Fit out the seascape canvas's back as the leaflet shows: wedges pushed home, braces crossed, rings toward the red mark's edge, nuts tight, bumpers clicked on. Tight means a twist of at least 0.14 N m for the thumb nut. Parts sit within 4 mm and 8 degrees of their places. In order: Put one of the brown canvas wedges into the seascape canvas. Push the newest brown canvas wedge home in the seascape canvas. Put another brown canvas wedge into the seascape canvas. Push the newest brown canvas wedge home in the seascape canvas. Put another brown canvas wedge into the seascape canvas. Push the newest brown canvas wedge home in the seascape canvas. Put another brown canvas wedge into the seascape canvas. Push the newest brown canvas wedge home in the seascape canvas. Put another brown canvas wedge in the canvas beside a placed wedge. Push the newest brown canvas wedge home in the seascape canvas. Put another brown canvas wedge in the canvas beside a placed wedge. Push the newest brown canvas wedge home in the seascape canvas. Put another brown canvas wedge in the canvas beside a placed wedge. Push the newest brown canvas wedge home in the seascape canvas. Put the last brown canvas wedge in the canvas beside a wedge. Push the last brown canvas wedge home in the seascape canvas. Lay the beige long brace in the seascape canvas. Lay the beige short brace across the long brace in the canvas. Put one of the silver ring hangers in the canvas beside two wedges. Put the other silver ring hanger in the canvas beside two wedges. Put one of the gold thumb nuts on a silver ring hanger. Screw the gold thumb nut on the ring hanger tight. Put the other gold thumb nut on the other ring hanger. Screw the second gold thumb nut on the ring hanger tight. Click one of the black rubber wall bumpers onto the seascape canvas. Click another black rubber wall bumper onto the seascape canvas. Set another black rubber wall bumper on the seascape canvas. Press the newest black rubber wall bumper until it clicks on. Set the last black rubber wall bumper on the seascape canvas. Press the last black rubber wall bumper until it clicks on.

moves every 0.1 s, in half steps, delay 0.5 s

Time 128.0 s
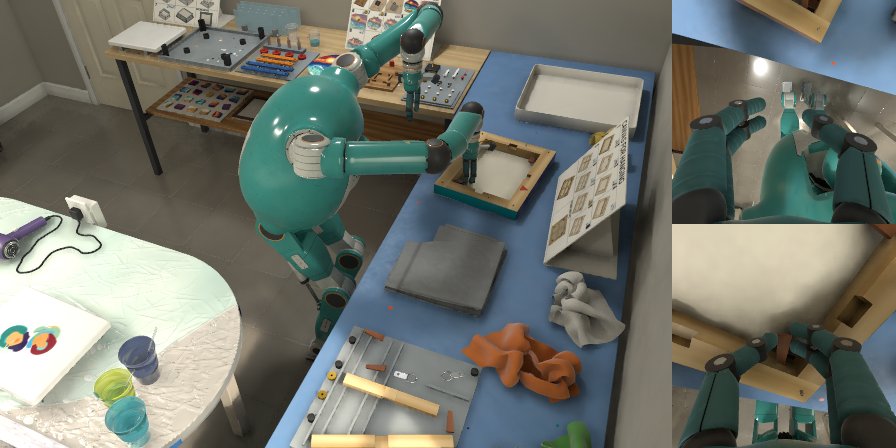C542 R588796631501600496498496400013t500484645i512514647m488514647e551729569 L544742650500600500477500403040t500529646i512472647m488472647e564696720

R493502504
R489498499
R487496498
R489496499
R488498502
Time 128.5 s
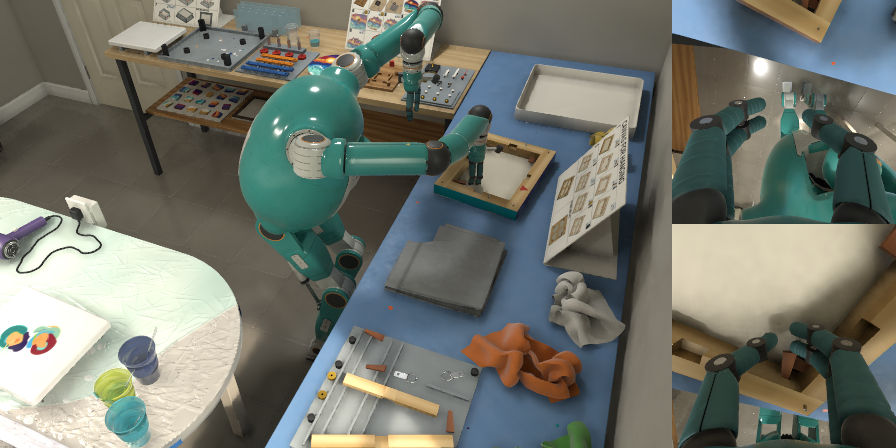C542 R593798633500600501498501400013t500484645i512514647m488514647e550731571 L544742650500600500477500403040t500529646i512472647m488472647e564696720

R490500503
R490500503
R493500504
R495500504
hold
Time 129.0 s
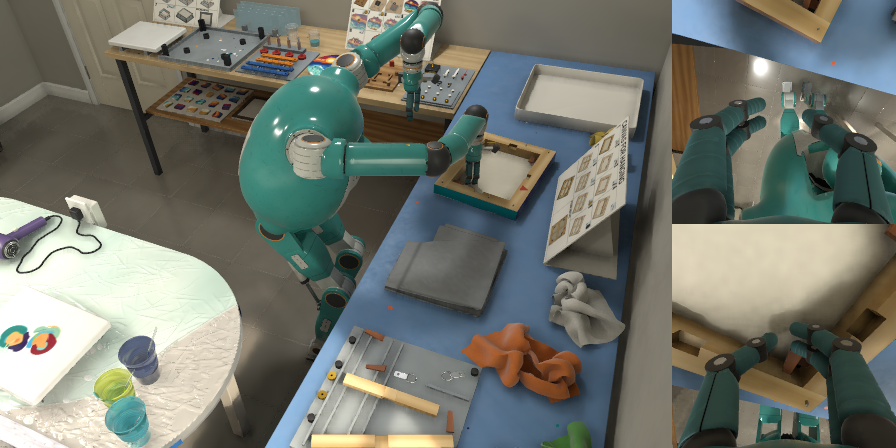C542 R590797633500600501498501400013t500484645i512514647m488515647e550731569 L544742649500600500477500403040t500529646i512472647m488472647e564696720

hold
R501496502t500496500i500504499m500503499
R504490502t500494500i500506500m500506499
R507476499t500495500
R509460492m500503500
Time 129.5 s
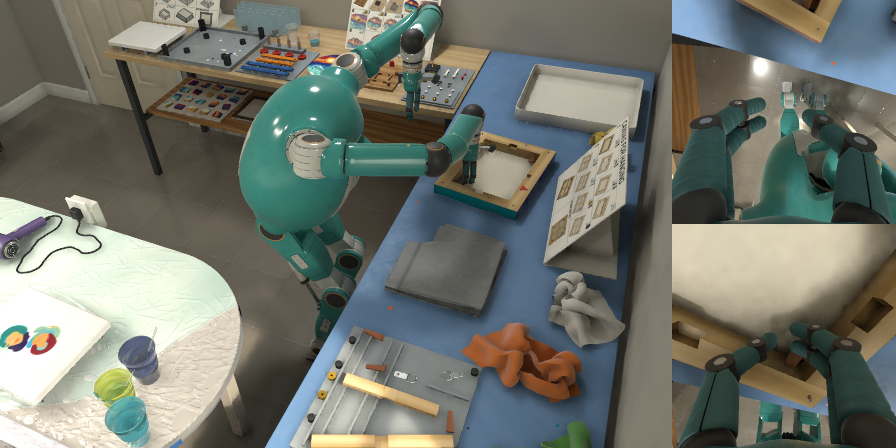C542 R588797634500600501498501400013t500484645i512514647m488515647e550731569 L544742649500600500477500403040t500529646i512472647m488472647e564696720

R505448478
R495448460501498502500
R484460438
R475472419500498503500
R469482405500498503500
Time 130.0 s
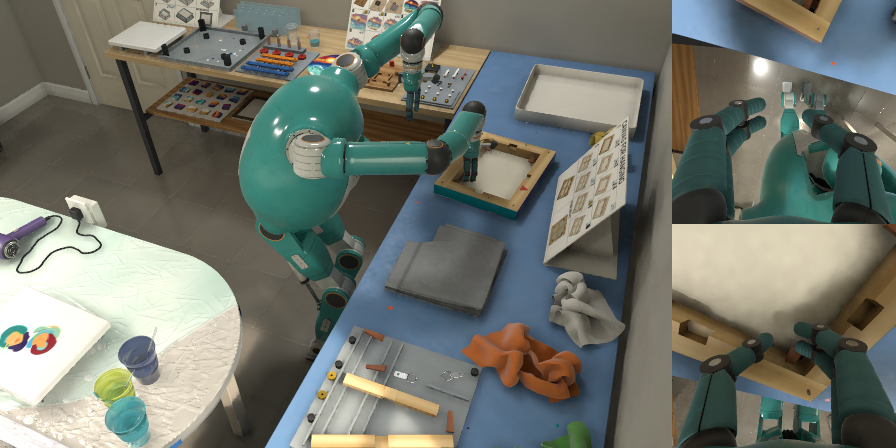C542 R589794634500600501498501400023t500479645i512519647m488520646e550730569 L544742650500600500477500403040t500529646i512472647m488472647e564696720

R465486401
R465486398500498503500
R465488398
R467490399500498503500
R467488399501498504500
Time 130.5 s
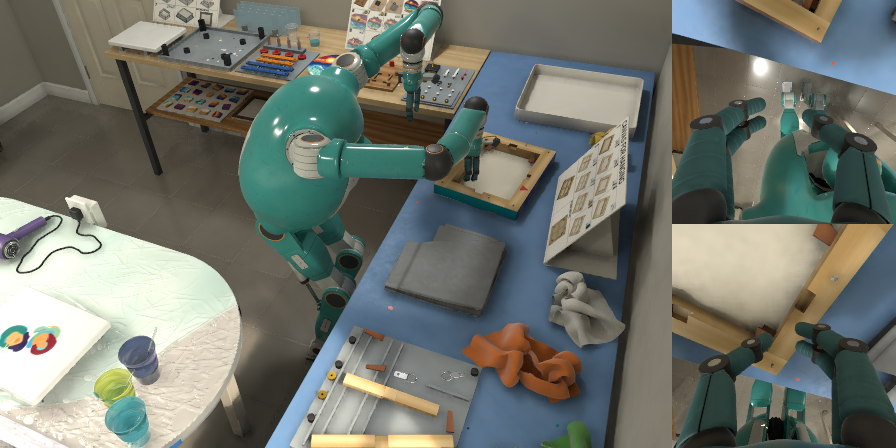C542 R585782618500600501500501400024t500479645i512520647m488520646e549723555 L544742650500600500477500403040t500529646i512472647m488472647e564696720

R465486401501498504500
R464486399500498503500e435484427
R465488401500498503500e430480433
R467488399500498503500
R467486399500496503500
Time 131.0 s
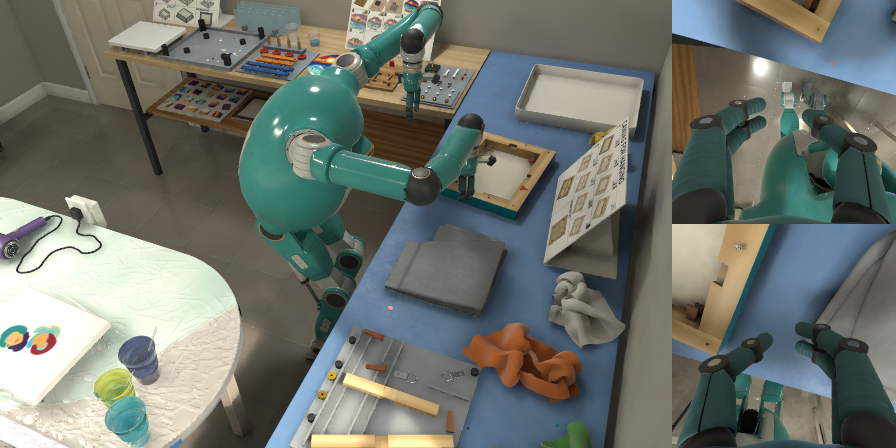C542 R576779589499600502501502400024t500479645i512520647m488520646e538721528 L544742650500600500477500403040t500529646i512472647m488472647e564696720

R465490398
R465488398500498503500
R464486399
R464486399500498503500
R465488401
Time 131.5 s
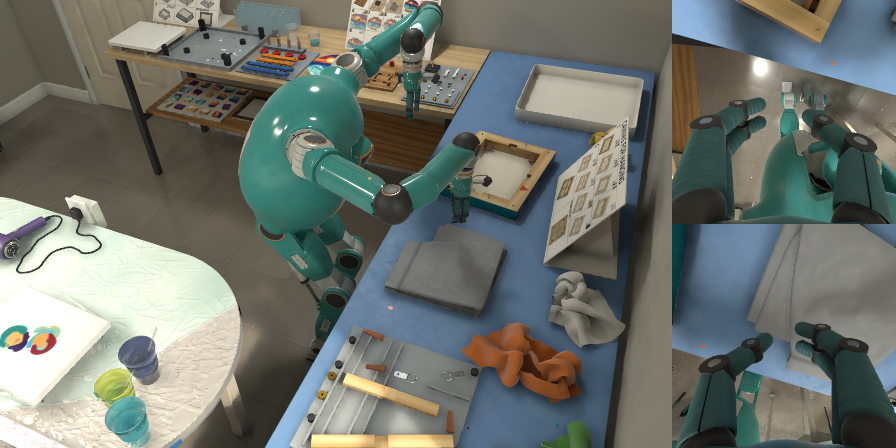C542 R566775561497600502503502400024t500479645i512520647m488520646e519717508 L544742650500600500477500403040t500529646i512472647m488472647e564696720

R469490411501498502500
R475490424
R483492446
R490496467498500501500
R494500484
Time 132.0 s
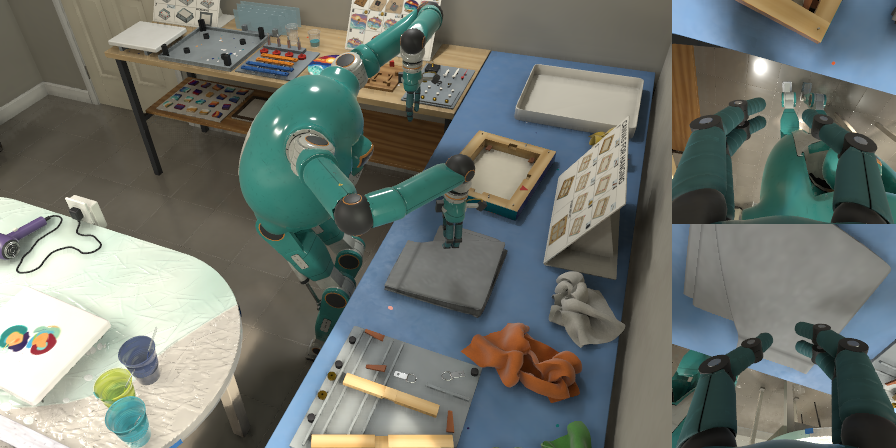C542 R557772533495600502506502400024t500479645i512520647m488520646e497713496 L544742650500600500477500403040t500529646i512472647m488472647e564696720

hold
hold
hold
B499499495
B498497481
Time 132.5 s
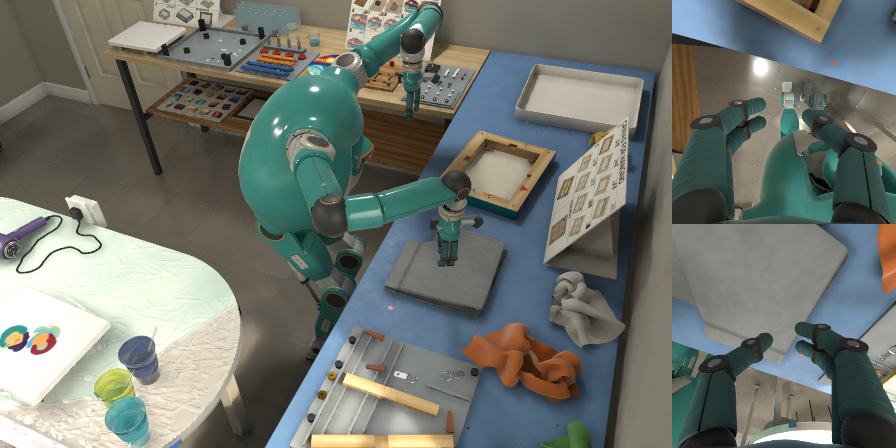C542 R552770517494600502507503400024t500479645i512520647m488520646e484710493 L544742650500600500477500403040t500529646i512472647m488472647e564696720

B495495463
B493492450
B493491445
B493492450
B495495462
B498498481
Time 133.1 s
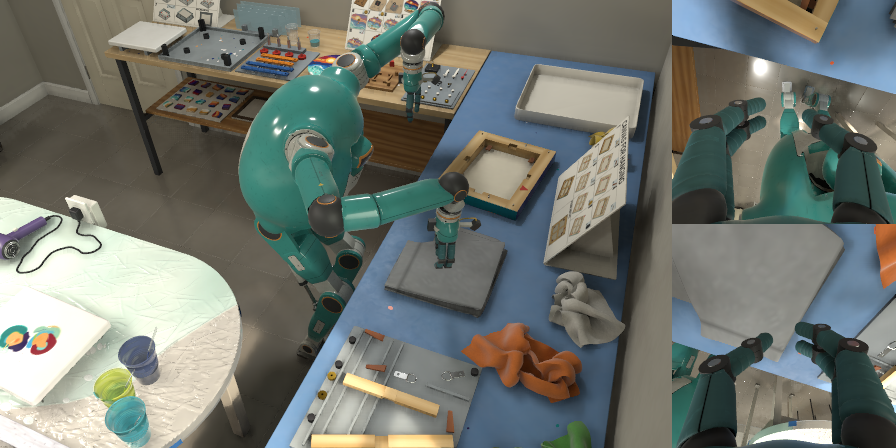C542 R549770515494600502504502400024t500479645i512520647m488520646e480710492 L544742647500600500474500403040t500529646i512472647m488472647e566696717

hold
hold
hold
hold
R494502490501498502500t500499500i500501500m500501500
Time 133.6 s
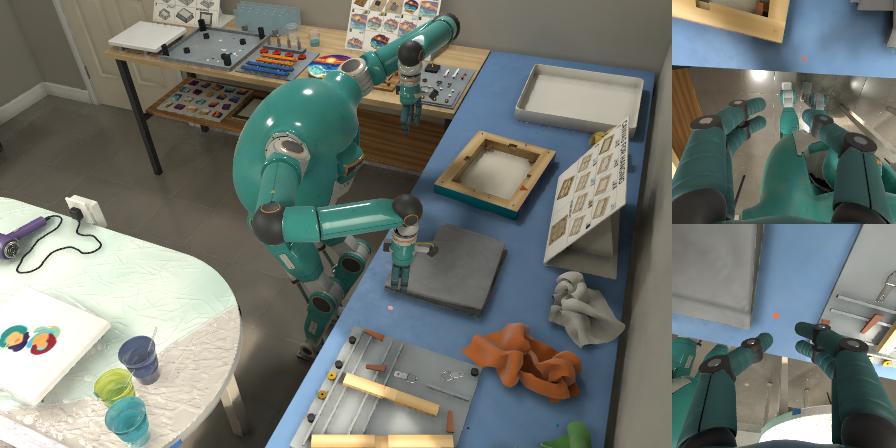C542 R520770498495600503486502401024t500479645i512520647m488520646e450710489 L540742629500600500457500410040t500529646i512472647m488472647e575696695

R489508478501496504500
R480516462502492506500
R474526448502490506500
R470540444502492506500
R472548445501492504500
